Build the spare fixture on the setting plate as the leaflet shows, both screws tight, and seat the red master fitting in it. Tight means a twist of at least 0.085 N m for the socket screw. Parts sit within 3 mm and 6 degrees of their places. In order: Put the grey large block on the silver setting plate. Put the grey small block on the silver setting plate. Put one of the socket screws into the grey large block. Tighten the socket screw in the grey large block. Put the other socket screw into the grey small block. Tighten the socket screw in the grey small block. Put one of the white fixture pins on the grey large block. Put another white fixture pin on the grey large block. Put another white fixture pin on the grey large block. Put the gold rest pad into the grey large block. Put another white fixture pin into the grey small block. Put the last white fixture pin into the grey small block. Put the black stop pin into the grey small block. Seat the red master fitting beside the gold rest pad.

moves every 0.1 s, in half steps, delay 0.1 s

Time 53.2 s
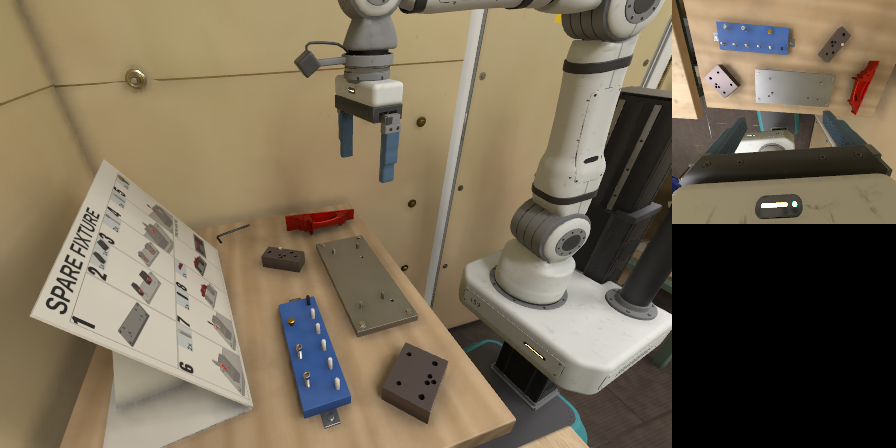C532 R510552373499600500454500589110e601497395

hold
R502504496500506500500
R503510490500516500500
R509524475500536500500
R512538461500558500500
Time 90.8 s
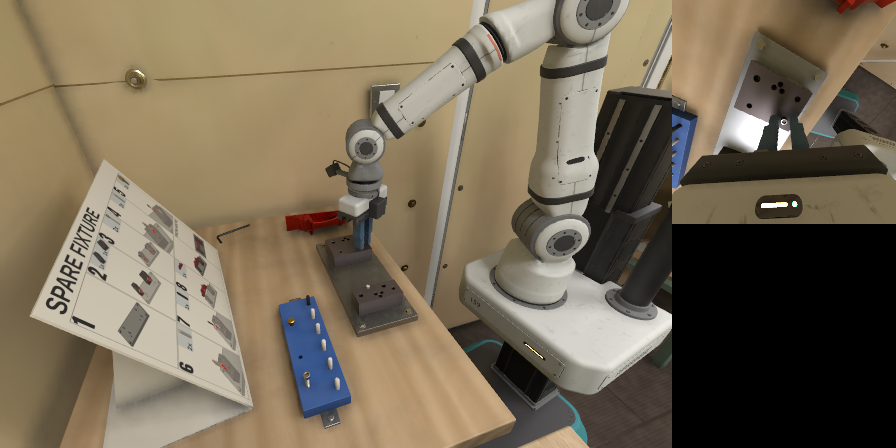C532 R512608398499600500554500584016e591499398

R500498500500374498500
R500500500498374500500
R500498500498374500500
R500498500500376500500
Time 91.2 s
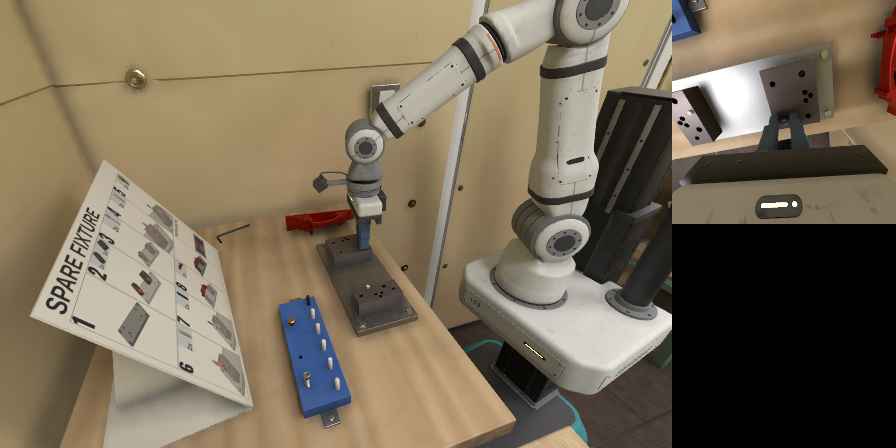C532 R512608398500600500470500596016e591499398

R500498500500376500500
R500500500500374500500
R500500500500374500500
R500500500500374500500
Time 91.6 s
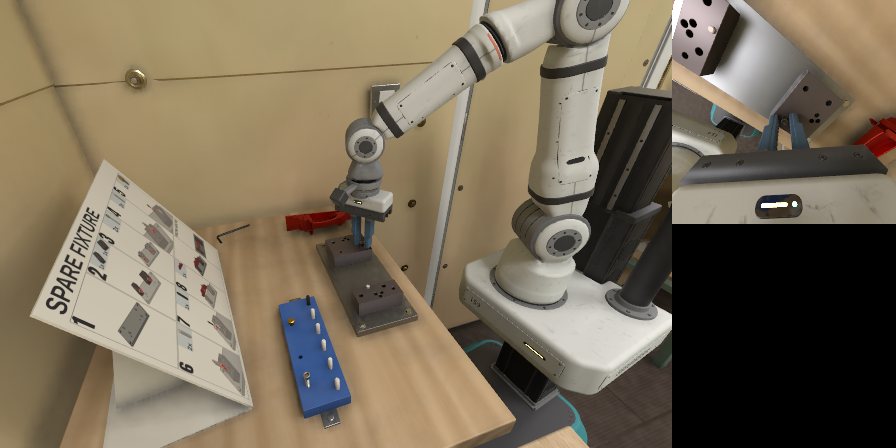C532 R512608398500600500408500539016e591499398

R500498500498374500500
R500498500498374500500
R500498500500376500500
R500500500500376500500
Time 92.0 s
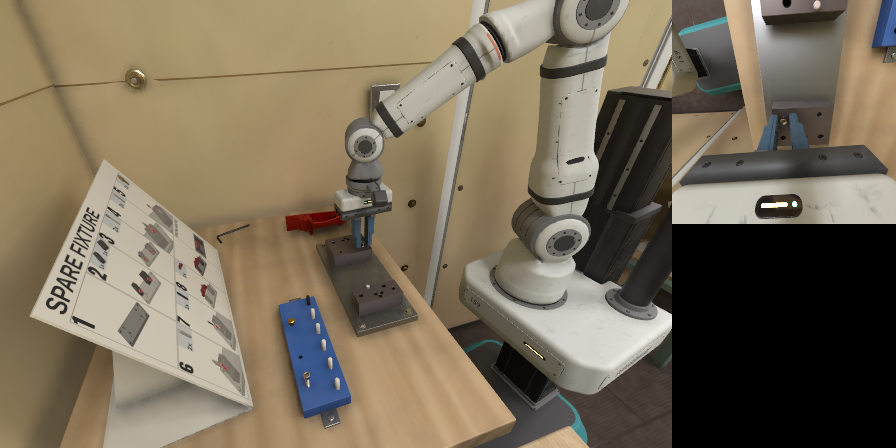C532 R512607398500600500411500455016e591499398

R500500500500382500500
R500500500498396500500
R502498500500426500484
R502498500500462500500
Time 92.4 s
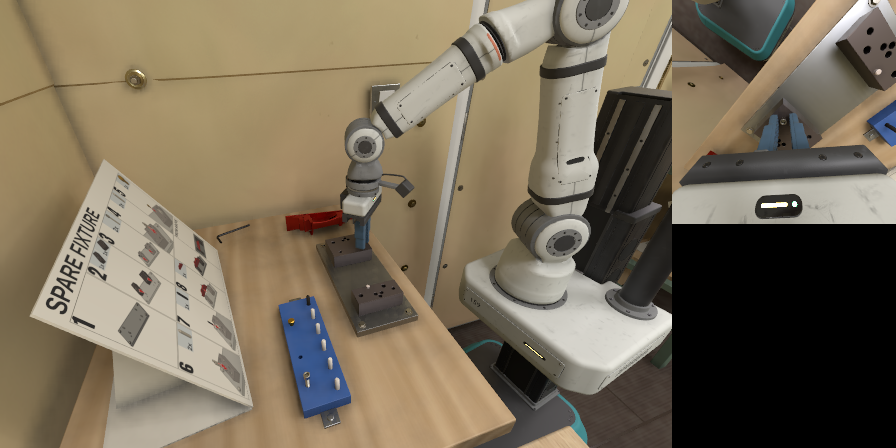C532 R512607398500600500467500406016e591499398

R500500500
hold
hold
hold
R498500500500518500500
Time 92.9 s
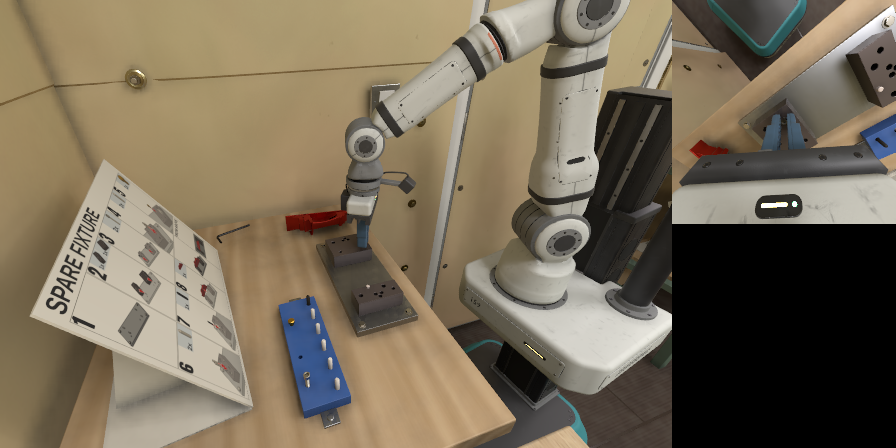C532 R512607398500600500476500403009e591499398

R498500500500550500500
R498500500500584500500
R498500500500610502500
R500500500500622502500
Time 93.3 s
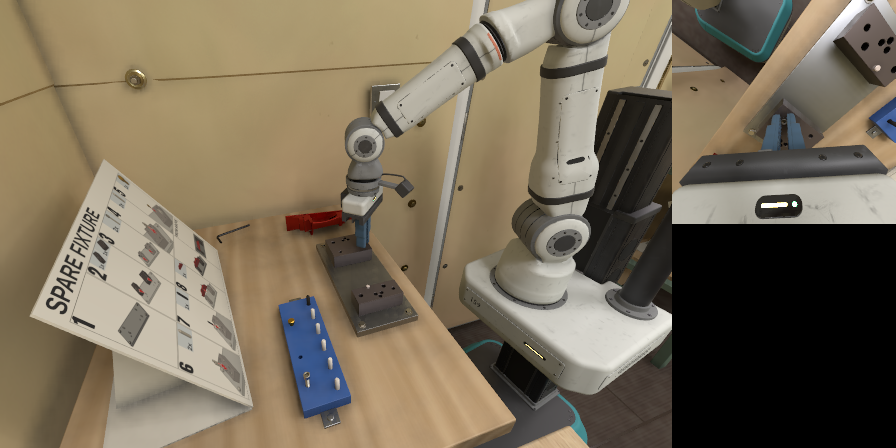C532 R512607398501600500448500414009e591499398

R500500500502626500500
R500500500500626500500
R500500500500626500500
R500502500500626500500
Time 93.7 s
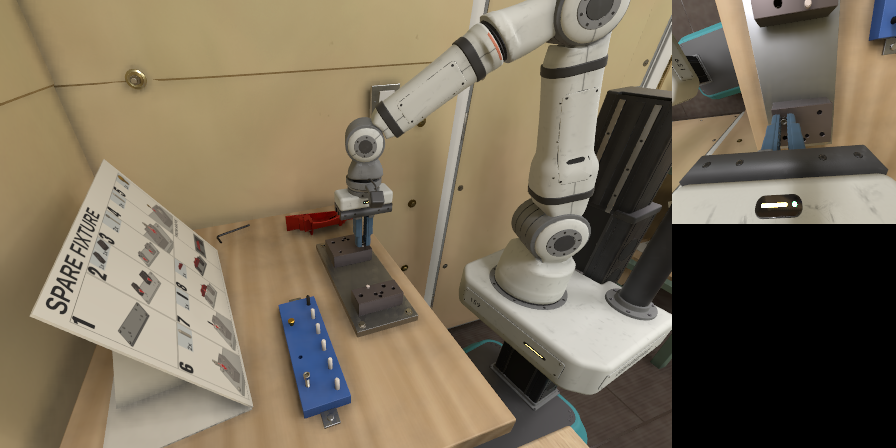C532 R512607398500600500402500483009e591498398

R502502502502626498500
R502502502500626498500
R502502500500624498500
R502502500500624500500
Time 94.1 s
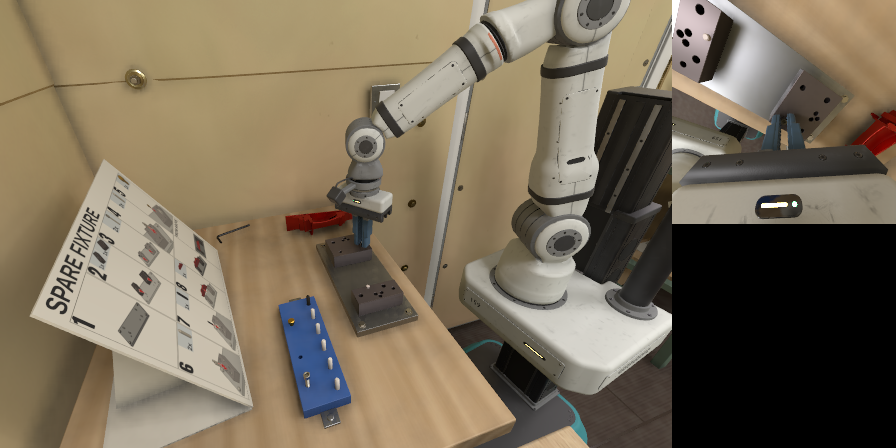C532 R512607398499600500423500564009e591498398

R502502500502626498500
R504502500500626498500
R504502500500626498500
R504502498500626500500
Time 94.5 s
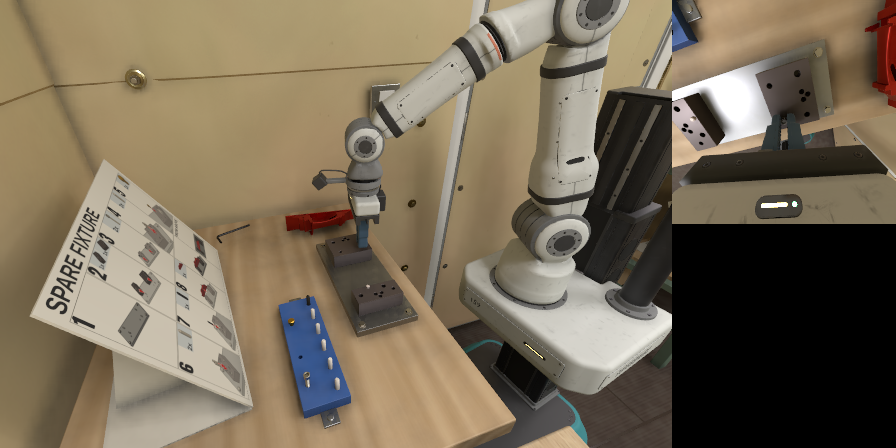C532 R511607398500600500499500600009e591499398

R504502498500626500500
R504502498500624500500
R504502498500624498500
R502502498500626498500
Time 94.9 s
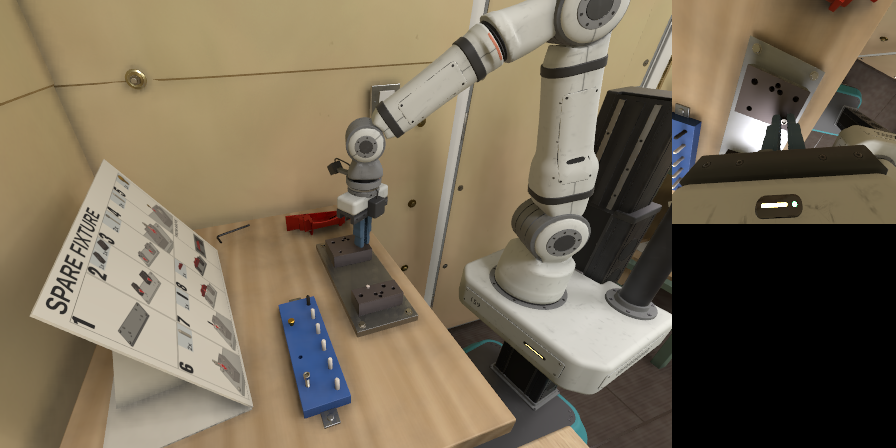C532 R512607399499600501576500566009e591498398

R502502498500626500500
R502502496500626500500
R502502496500626500500
R502502496500626500500
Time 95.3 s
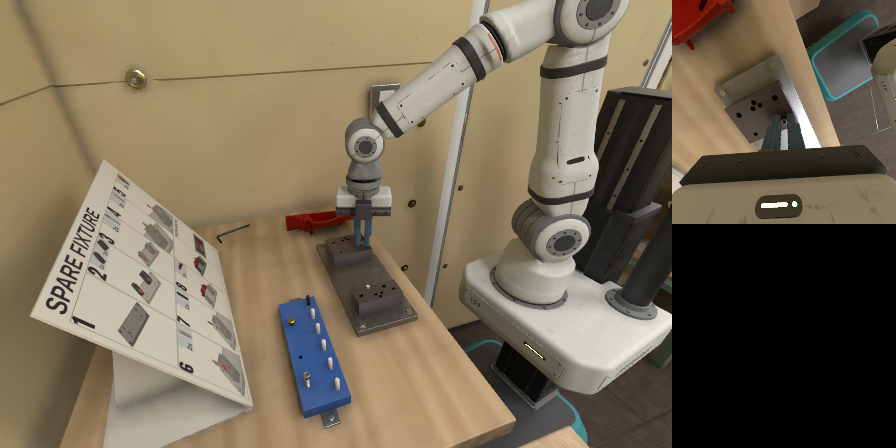C532 R512607399500600501599500485009e591499398

R500502496500624500500
R500502498500616500500
R500502498500604500500
R500502498500576502500
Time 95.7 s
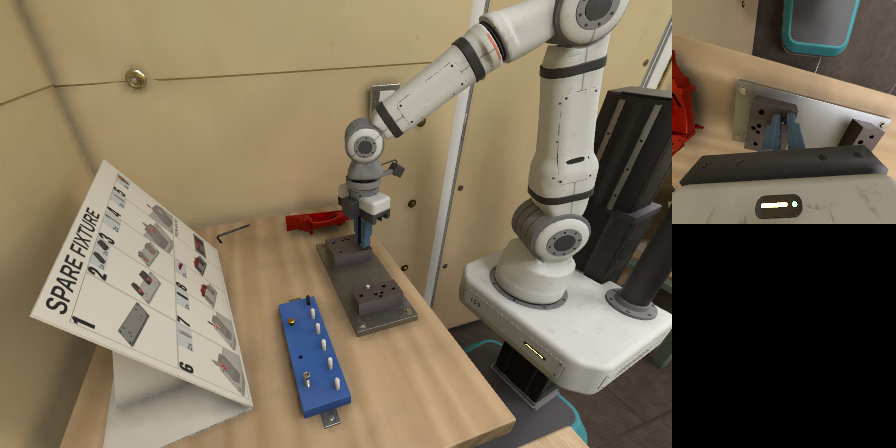C532 R512607399501600500546500411009e590499398

R500502498500538500500
hold
hold
R500502498500500500510
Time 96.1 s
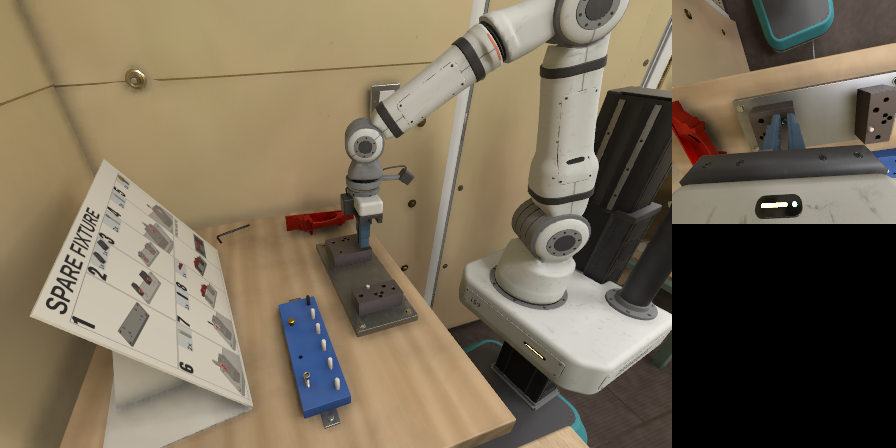C532 R512607398501600500522500403009e590499398

R500502498500500500507
hold
hold
R500498500498494502500
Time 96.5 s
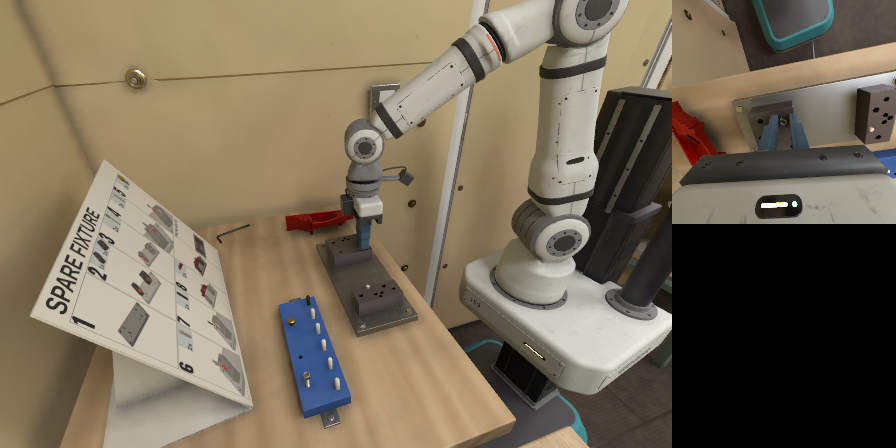C532 R512608398501600500522500402016e590499398

R500498500498466500500
R500498500500432500500
R500500500500402500500
R500500500500384500500
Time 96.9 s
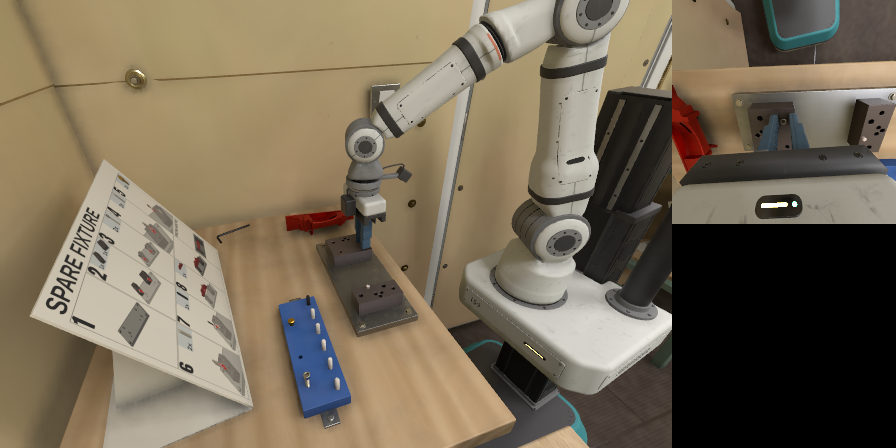C532 R512608398500600500551500414016e591499398

R500500502498376500500
R500500500498374500500
R500500500500376500500
R500500500500376500500
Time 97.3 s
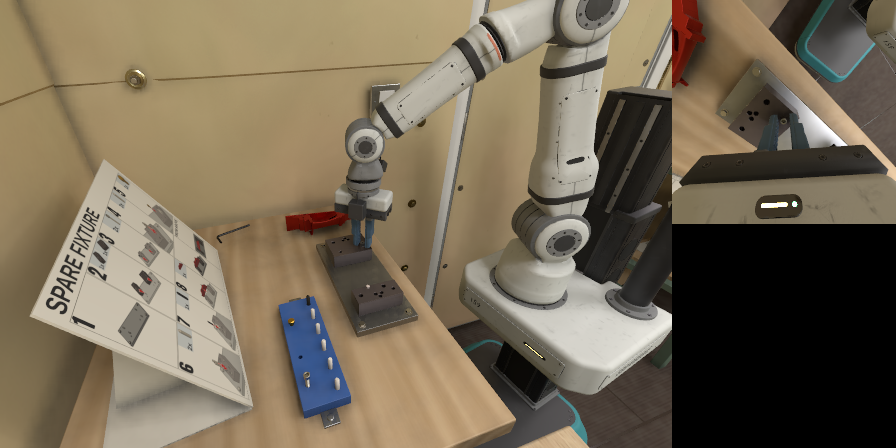C532 R512608398500600500596500471016e591499398

R500500500500374500500
R500500500498374500500
R500500500500374500500
R500500500500374500500
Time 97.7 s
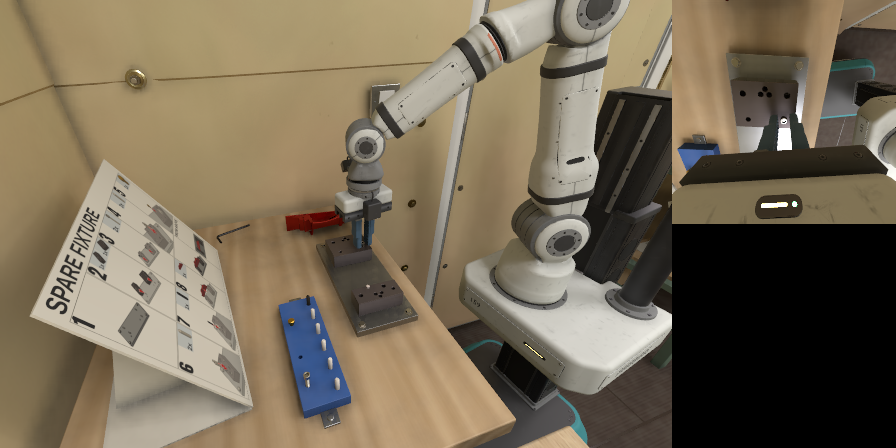C532 R512608398500600500584500554016e591499398

R500500500500374500500
R500498500500376498500
R500500500500376498500
R500500500500374500500
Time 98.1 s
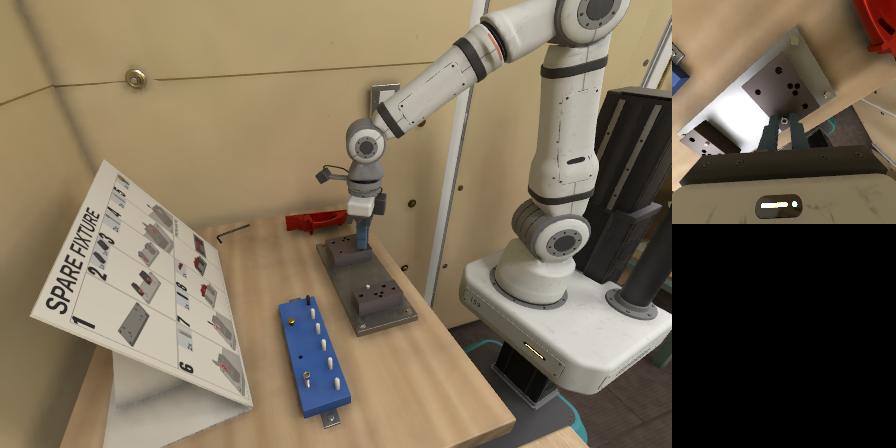C532 R512607398500600500503500600016e591499398

R500500500498374500500
R500498500498374500500
R500500500500374500500
R500500500500374500500
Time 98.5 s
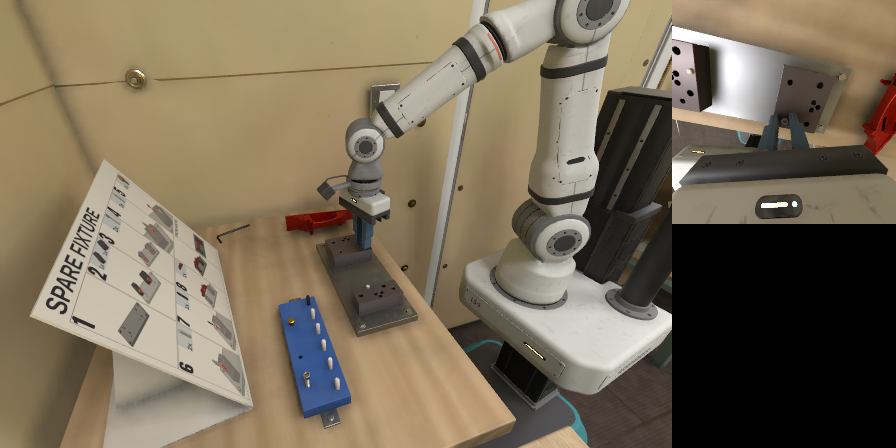C532 R512608398500600500426500567016e591499398

R500500500500374500500
R500500500500376500500
R500500500498376500500
R502498500498374500500
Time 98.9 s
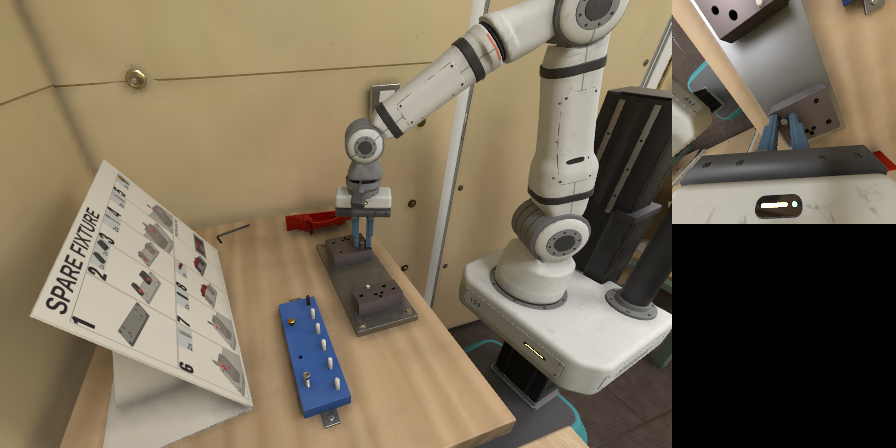C532 R512608398500600500400500497016e591499398

R500500502500374500500
R500500500500376500500
R500500500500390500500
R500500500498408500484
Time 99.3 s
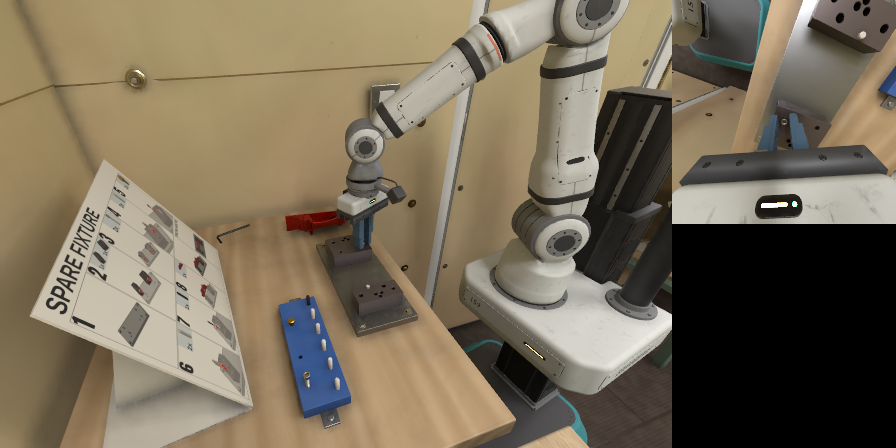C532 R512608398500600500445500416016e590499398

R500500500498444500500
hold
hold
hold
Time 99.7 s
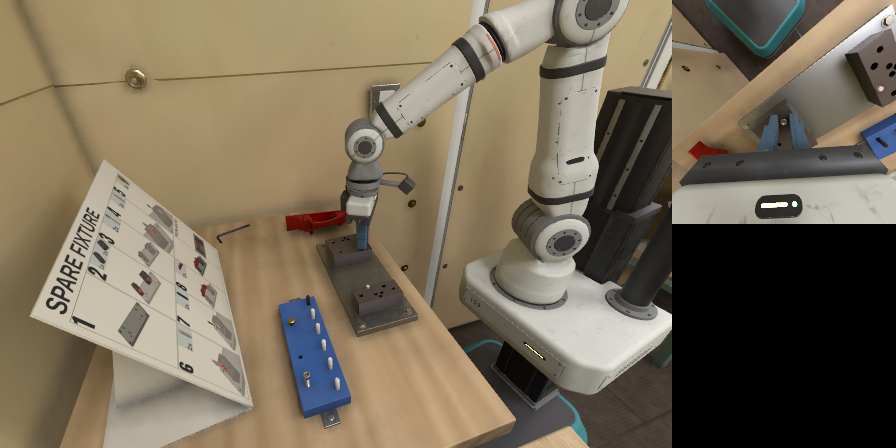C532 R512608398500600500476500403016e590499398

hold
hold
hold
R500500498500504500500
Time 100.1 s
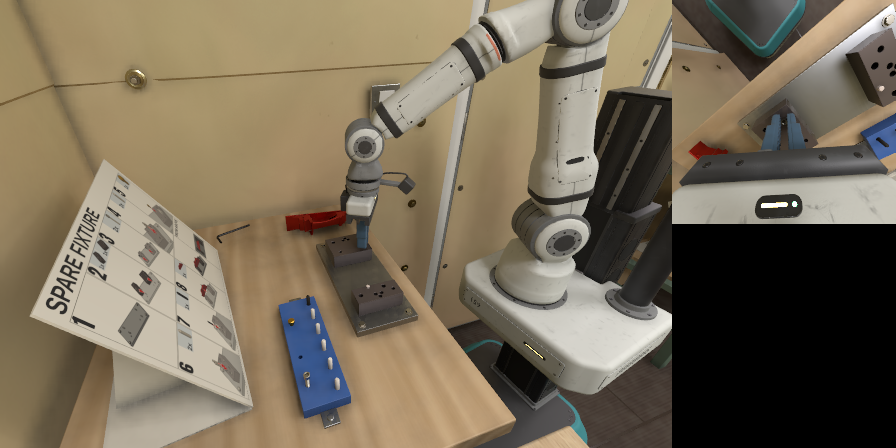C532 R512608398500600500476500403009e590499398

R500500500500532500500
R500500500500568500500
R500500500502600500500
R500500500502616500500
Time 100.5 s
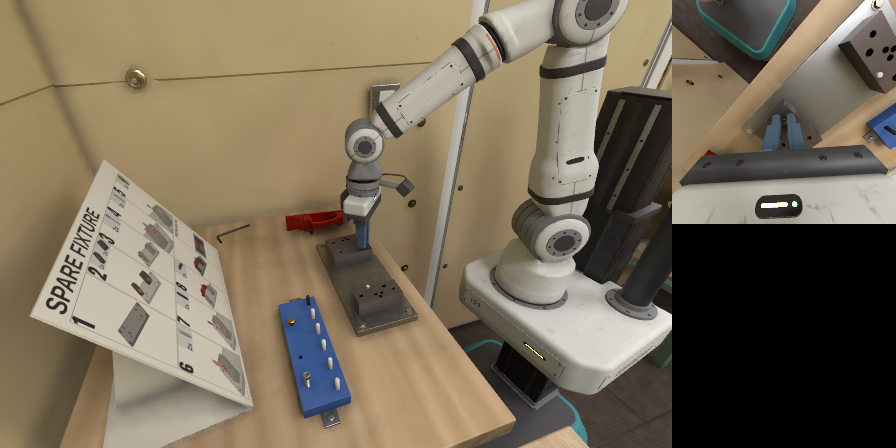C532 R512608398500600499455500411009e590499398

R500500500502622500500
R500500500500624500500
R500500500500626500500
R500500500502626500500
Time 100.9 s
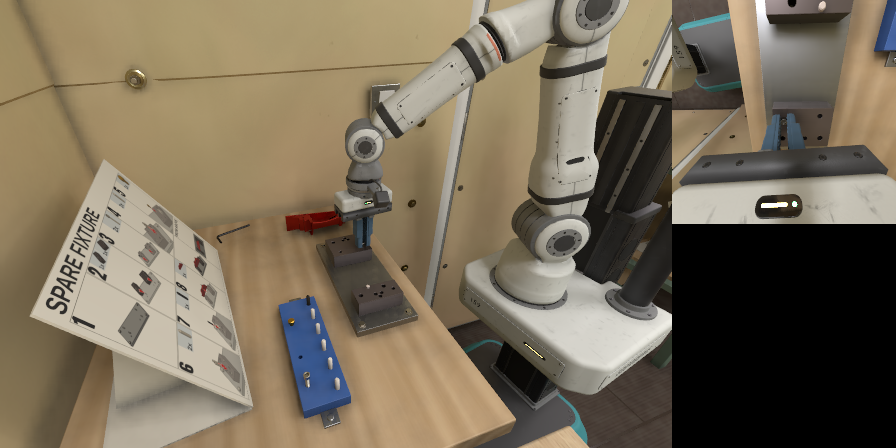C532 R512608398500600499402500482009e591499398

R500500500502626500500
R502500500500626500500
R502500500500626500500
R502500500500624500500
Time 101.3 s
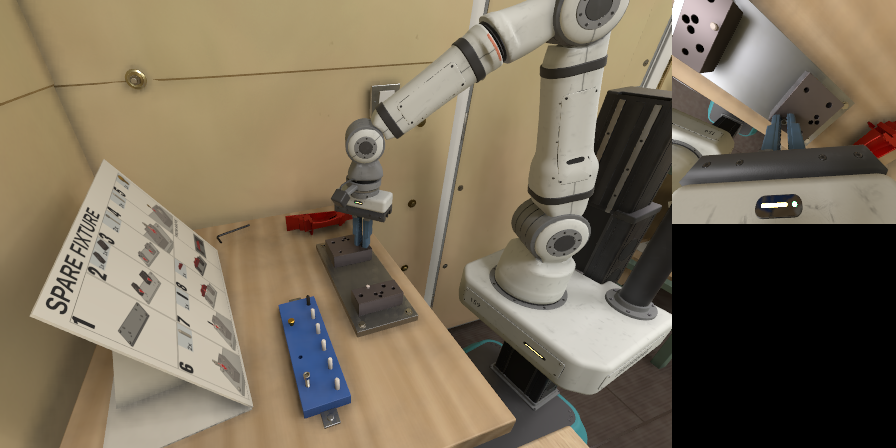C532 R512608398499600500417500555009e591499398

R502500500500624498500
R502500500500626498500
R502500500500626498500
R502500500500626500500
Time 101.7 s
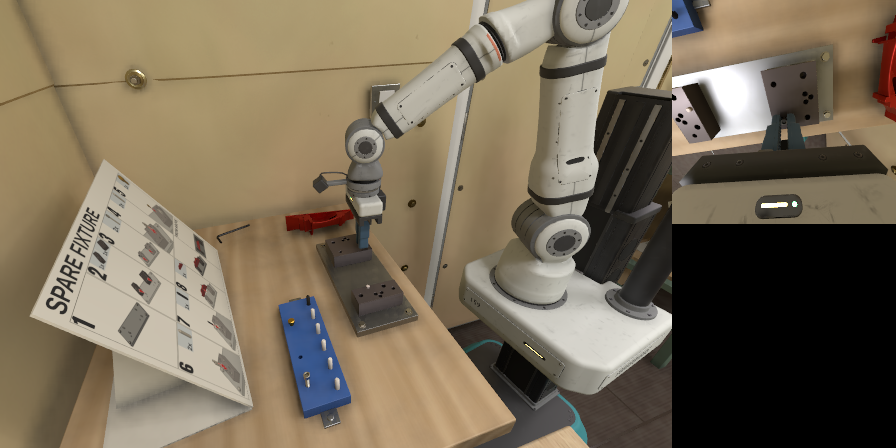C532 R512608398500600500488500599009e591499398

R502500498500626500500
R502500498500626500500
R502500498500624500500
R502500498500624500500
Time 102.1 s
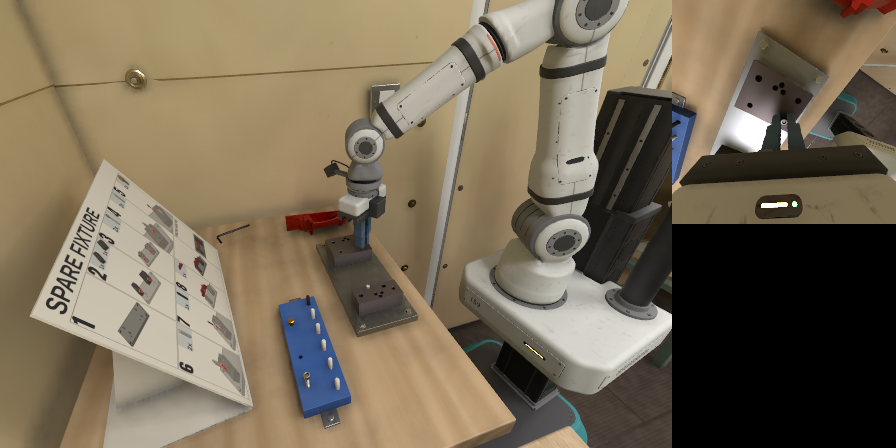C532 R512608399500600500576500565009e591499398

R502500498500626500500
R502500498500626500500
R502500498500626500500
R502500498500626500500
